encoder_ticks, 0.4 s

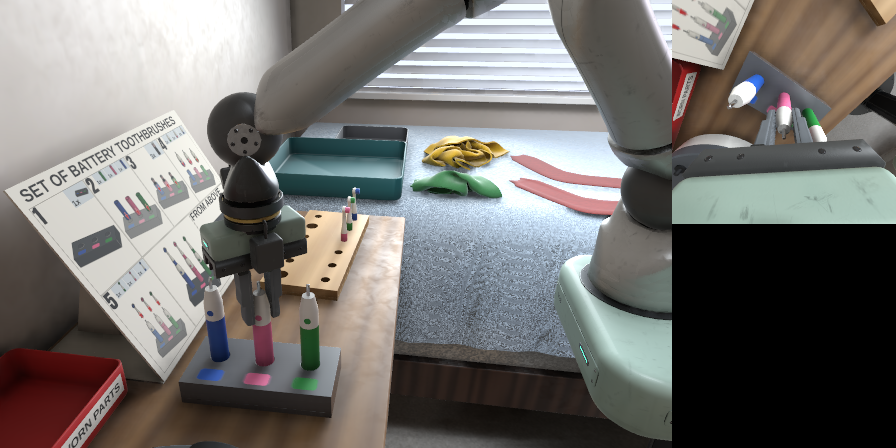R joints -31 35 -12 90 8 56 66, 562 218 113, 0 0 -100, -76 -65 0, 22. Torso joints 469. Base. Camera 386 698 467, 15 -89 -43, -99 -16 -1
1694,2449,1912,3071,2140,2680,2801,22,469,0,0,2048

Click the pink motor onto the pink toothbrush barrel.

1694,2444,1912,3070,2139,2686,2802,0,469,0,0,2048
